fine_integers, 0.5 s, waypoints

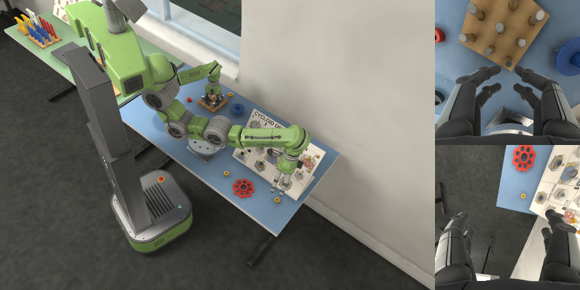R 371 -648 345, 0 0 -100, 87 49 0, 126, tips 18 -74 147, 18 74 147, -18 74 147, -18 -74 147. L 535 87 85, 0 0 -100, 70 -71 0, 23, tips 18 19 147, 18 -19 147, -18 -19 147, -18 19 147. Base. Camera -302 -1072 1462, 38 50 -78, 82 -57 4
37100,-64799,34533,-15848,-27122,11,12610,1842,-7385,14667,1842,7367,14673,-1842,7367,14673,-1842,-7367,14673,53522,8715,8535,29019,11937,-12,2265,1842,1932,14681,1842,-1933,14680,-1842,-1935,14680,-1842,1939,14658,0,0,0

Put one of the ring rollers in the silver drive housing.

37109,-64807,34527,-15849,-27122,14,12610,1842,-7381,14669,1842,7362,14675,-1842,7362,14675,-1842,-7362,14675,53958,8923,5702,29022,11939,-18,2244,1842,1955,14730,1842,-1959,14688,-1842,-1959,14688,-1842,1979,14687,-5,-22,-1
